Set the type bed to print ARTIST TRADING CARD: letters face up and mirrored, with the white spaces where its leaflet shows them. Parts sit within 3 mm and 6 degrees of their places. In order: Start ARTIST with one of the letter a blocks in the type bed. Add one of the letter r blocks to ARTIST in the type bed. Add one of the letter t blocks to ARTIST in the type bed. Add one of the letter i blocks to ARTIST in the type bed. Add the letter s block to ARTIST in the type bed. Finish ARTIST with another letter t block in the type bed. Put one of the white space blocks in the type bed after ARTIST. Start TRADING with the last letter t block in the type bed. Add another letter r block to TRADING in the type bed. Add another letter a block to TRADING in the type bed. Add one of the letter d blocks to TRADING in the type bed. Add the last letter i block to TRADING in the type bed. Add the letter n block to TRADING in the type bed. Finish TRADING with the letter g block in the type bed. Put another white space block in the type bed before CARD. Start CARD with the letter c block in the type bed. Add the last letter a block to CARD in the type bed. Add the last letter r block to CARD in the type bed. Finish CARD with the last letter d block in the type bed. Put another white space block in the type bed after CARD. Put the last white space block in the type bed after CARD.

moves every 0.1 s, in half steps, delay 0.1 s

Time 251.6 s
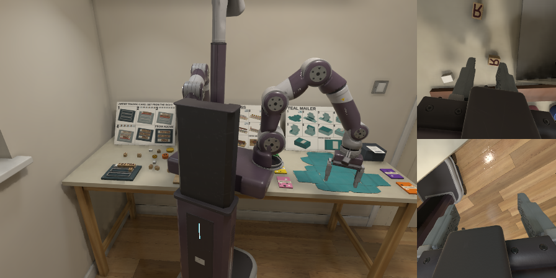C524 R637633439500600500590500455094e592523448 L499652600505598517596500472035e489538551

hold
L513516502516496496500
L527532505529494492500
L523536504520496495500
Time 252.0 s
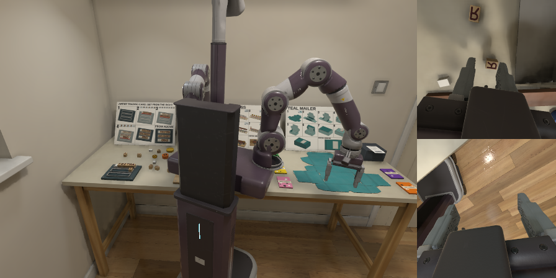C524 R637633439500600500590500455094e592523448 L502656601507596527597500474035e491540551

L508536500
L503530500
L501520501501500499500
L501510499
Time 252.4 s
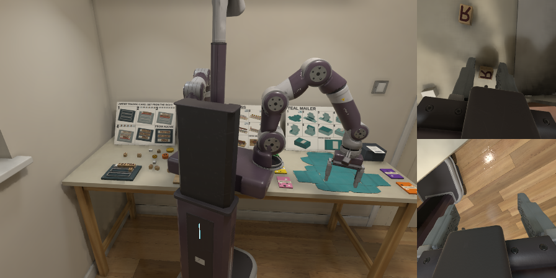C524 R637633439500600500590500455094e592523448 L503663601507595530597501475035e492546553

L500504497
hold
hold
hold
L499498499500500500483
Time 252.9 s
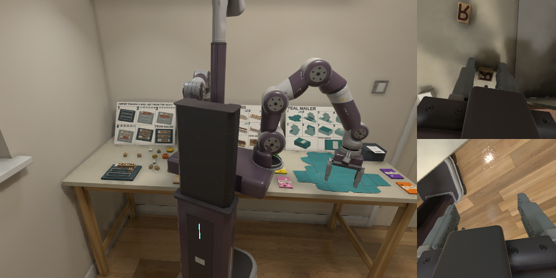C524 R637633439500600500590500455094e592523448 L503663601508595530597500475035e492547552

hold
hold
L500500500500500500495
L499476501
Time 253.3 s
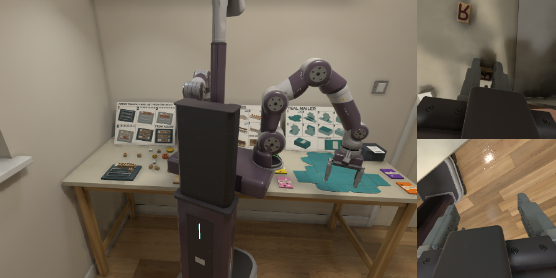C524 R637633439500600500590500455094e592523448 L503663601507595530597500475021e492546553

L497434500
L497428497
L497462497500500500500
L499492499
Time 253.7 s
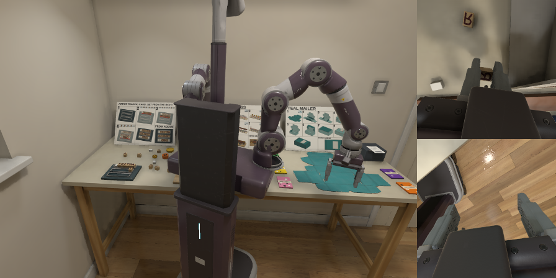C524 R637633438500600500590500455094e592523448 L503652601508595531597500475021e491538548

hold
hold
hold
L485488490500494500500
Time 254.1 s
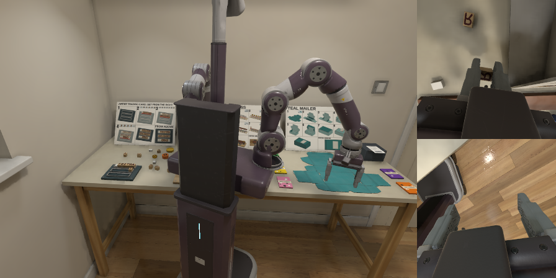C524 R637633439500600500590500455094e592523448 L503652601508595530597500475021e491538548

L468480478500488500500
L440486460500478500500
L416496445500466500500
L399500433499460501500
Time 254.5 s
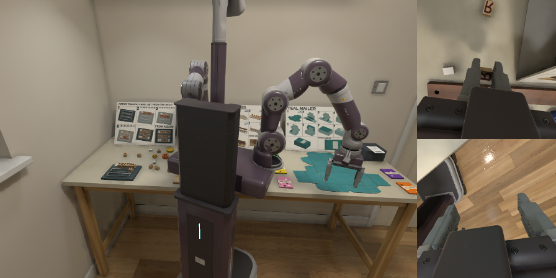C524 R637633439500600500590500455094e592523448 L492650593504595532600499491021e485533543

L389498426500456503500
L387498420500452503500
L389498420497454503500e464500427
L389498420497454503500e467494441
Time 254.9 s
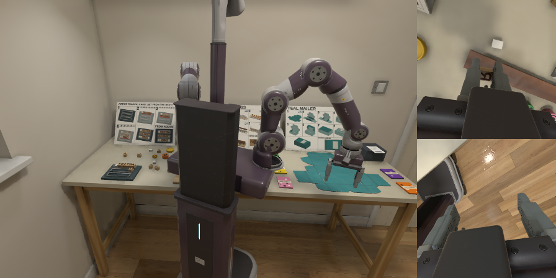C524 R637633438500600500590500455094e592523448 L468650576493595531597499525021e476534525

L392500423498454504500e470494451
L399500424497456503500e474494464
L410498431497460503500e475494471
L416498434498464504500e474494478
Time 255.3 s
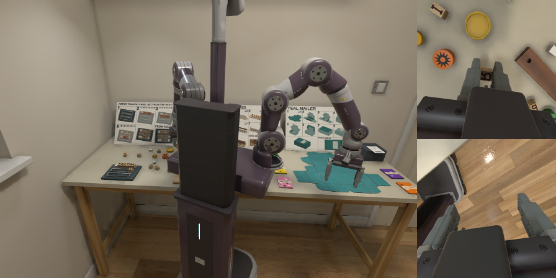C524 R637633438500600500590500455094e592523448 L447650559484595527584499554021e469532517

L416498434500464503500e474496478
L410498428500460503500e468498478
L408500422500458503500e468502478
L402500416499456501500
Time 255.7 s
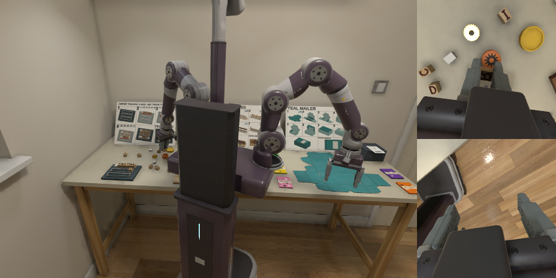C524 R637633438500600500590500455094e592523448 L428649544477595522566499575021e463532511

L398502412497454503500
L398502409497452503500
L398500406497452503500
L403502408497454503500
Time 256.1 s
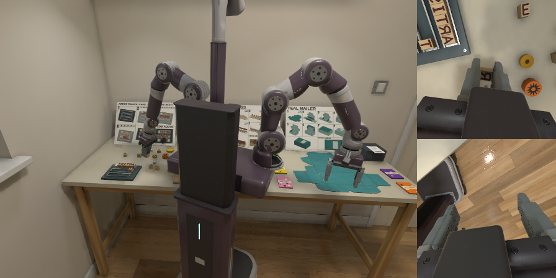C524 R637633438500600500590500455094e592523448 L406649524471595513536499593021e451532506

L411508414497458503500
L423516424496464501500
L444518446497472500500
L466514469499484501500
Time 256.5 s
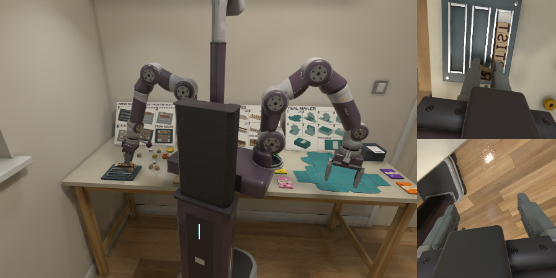C524 R636633438500600500590500455094e592523448 L390652508470595504510499599021e436534502

L484506485500492503500
L496500496
hold
hold
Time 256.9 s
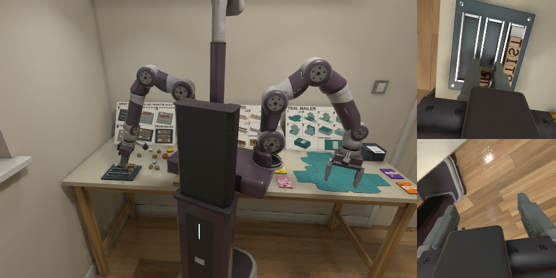C524 R637633438500600500590500455094e592523448 L387653506468595503507499600021e435536501

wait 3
L501500501
hold
L500498503
hold
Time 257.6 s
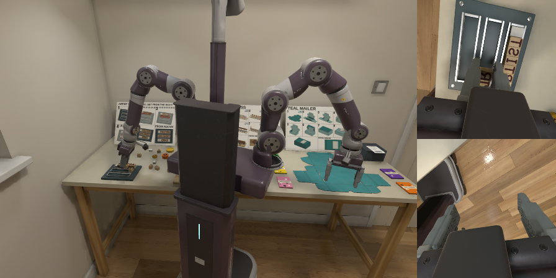C524 R636633438500600500590500455094e592523448 L387653506468595503507500600021e435536501

hold
L501512501
L501526501
L501526501
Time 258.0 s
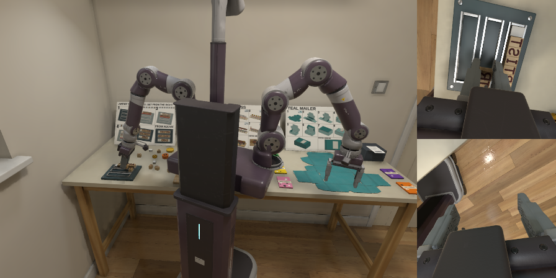C524 R636633438500600500590500455094e592523448 L387656506469595503507500600021e435539502

L504520502
L504514502499500501500
L506510500
L506506497
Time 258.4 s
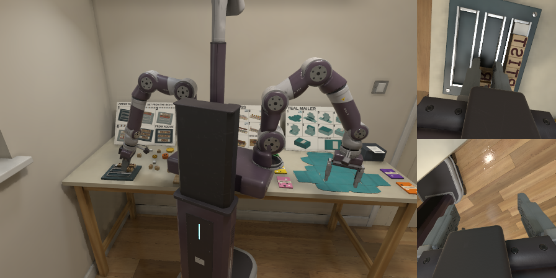C524 R637633438500600500590500455094e592523448 L388660507468595502507500600021e436543502

hold
hold
L501498499499500499515
L501498499499500499504
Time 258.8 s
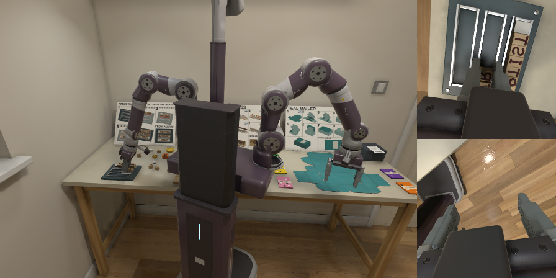C524 R636633438500600500590500455094e592523448 L388660506468595502507500600036e436542502

hold
hold
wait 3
L501500501
Le504504499
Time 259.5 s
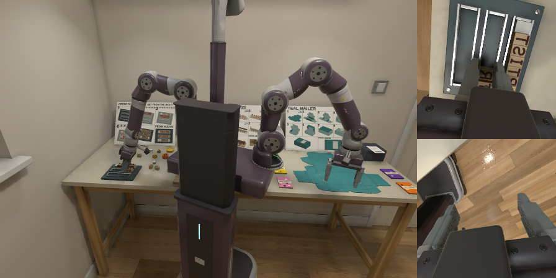C524 R636633438500600500590500455094e592523448 L389660506469595502507500600025e435542502

hold
Le501500499
Le500500500
L503500500e500500500
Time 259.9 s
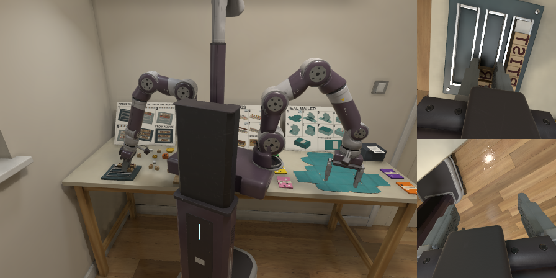C524 R637633438500600500590500455094e592523448 L388660506468595502507500600025e436543502

Le499500499
Le497498500
L501498501e497498500
L501482501e517492498
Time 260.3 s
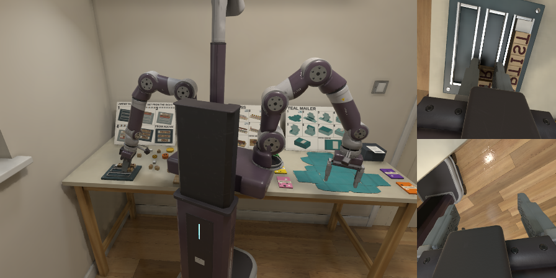C524 R636633438500600500590500455094e592523448 L389660506469595502507500600025e436542502

L500464503e523476498
L497458514500500497500
L489464529502500493500
L478480556500498489500
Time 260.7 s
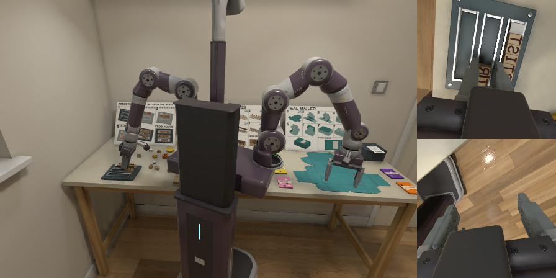C524 R637633438500600500590500455094e593523448 L388653509470595502506500600025e435536503

Re500502500 L466496578499496484510e450496552
L462504594499496482500
L461502605501498480500
L460500609501498480500
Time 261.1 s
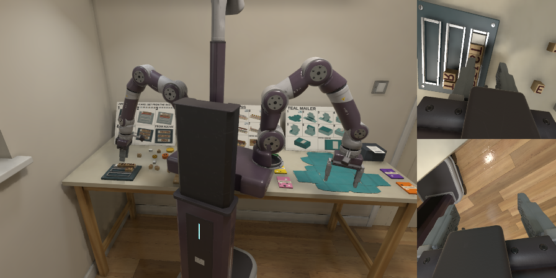C524 R636633438500600500590500455094e593523448 L379653528483598500504501600035e425538516

L458500608502496482500
L460508598503496483500
L465516585502498484500
L475518561500498489500
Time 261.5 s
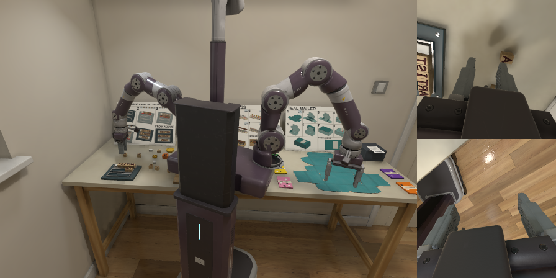C524 R636633439500600500590500455094e593523448 L370655550497600499501501600035e418551527

L485514536
L494506514501498499500
hold
L501498499501500501500
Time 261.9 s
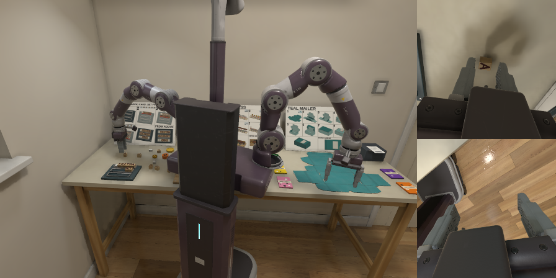C524 R636633439500600500590500455094e593523448 L368657555500600500500500600035e416556530

L501500499
hold
hold
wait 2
L500496497
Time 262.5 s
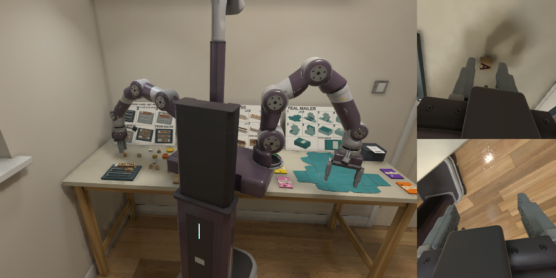C524 R636633439500600500590500455094e592523448 L368657555499600500500500600035e416556530

hold
hold
hold
Re490510501 L503512500
L503526500
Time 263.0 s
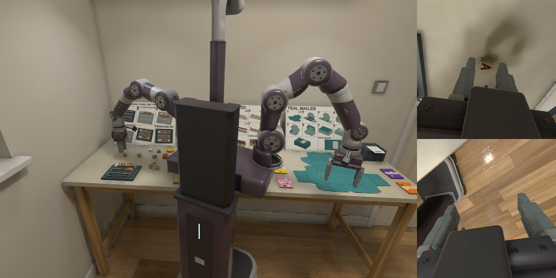C524 R636633439500600500590500455094e592524448 L368657554499600500500500600035e416556530

L503526500
L500518500
L503512500
L503504500
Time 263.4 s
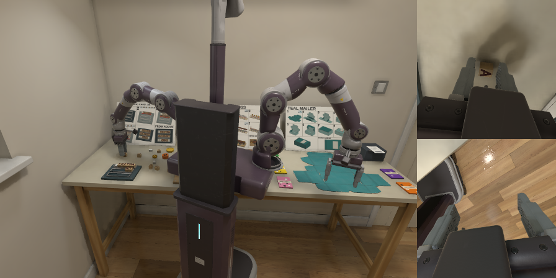C524 R636633439500600500590500455094e591524448 L368663554499600500500500600035e416560530

hold
hold
L500498500500500500483
hold
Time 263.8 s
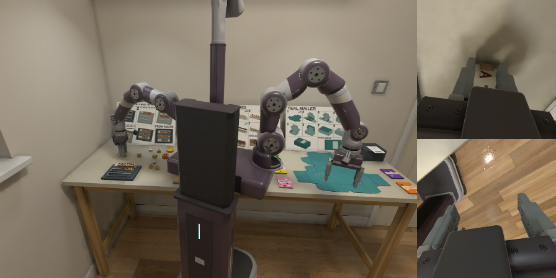C524 R636633439500600500590500455094e591524448 L369663554499600500500500600035e415560530

hold
L501498499500500500495
L501492499
L501456499
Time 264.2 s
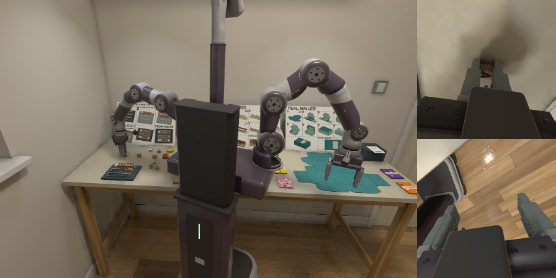C524 R636633439500600500590500455094e591524448 L368663554499600500500500600021e416560530

L503422500
L503440500
L503478500
hold
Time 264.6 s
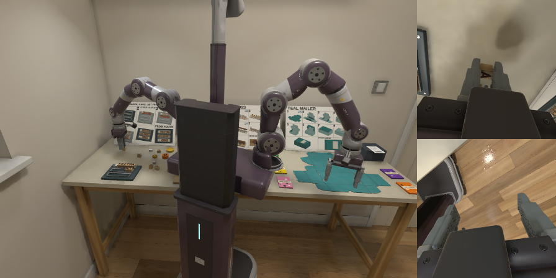C524 R637633438500600500590500455094e591524448 L369652554499600500500500600021e418553529

hold
L501498499
L503496497
L506488486
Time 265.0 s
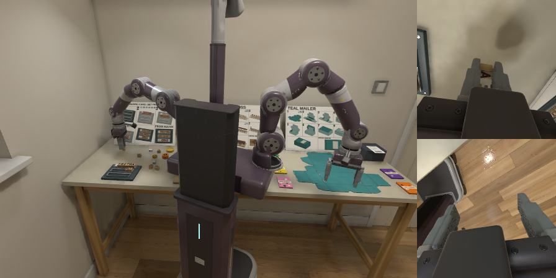C524 R636633439500600500590500455094e591524448 L369652554499600500500500600021e418553529

L511482471500502500500
L519486447
L527494423500502500500
L531496408500504500500
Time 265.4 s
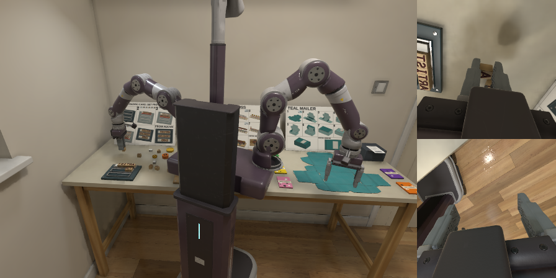C524 R636633439500600500590500455094e591524448 L372650543499600501502499600021e420546522

L534496399499504499500
L536498395497504500500
L535500396497504500500
L531508405
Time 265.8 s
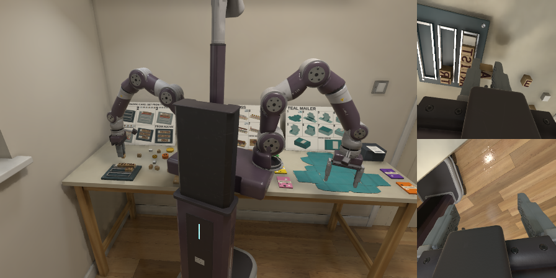C524 R636633438500600500590500455094e591524448 L380650520499600501505499600021e424539510

L527516420499502499500
L519516444
L512512466497502500500
L506506486
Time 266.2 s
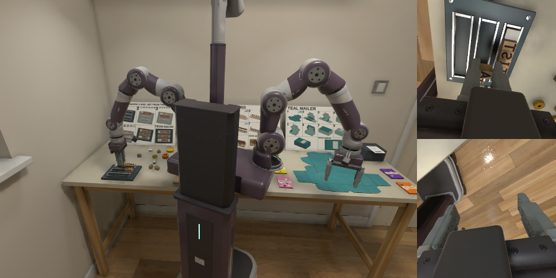C524 R636633438500600500590500455094e591524448 L384653507499600500506500600021e424538503

hold
hold
L500498500
hold
L497502500
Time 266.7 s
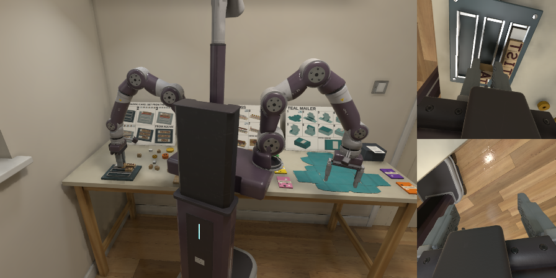C524 R636633438500600500590500455094e591524448 L384653506499600500507501600021e424538503

L496506501
L499512501
L501520501
L501524501
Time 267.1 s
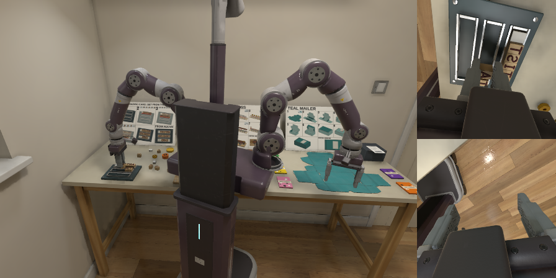C524 R636633438500600500590500455094e591524448 L383655507499600500506501600021e422541503

L501520501
L503514500
L507508499
L510502499
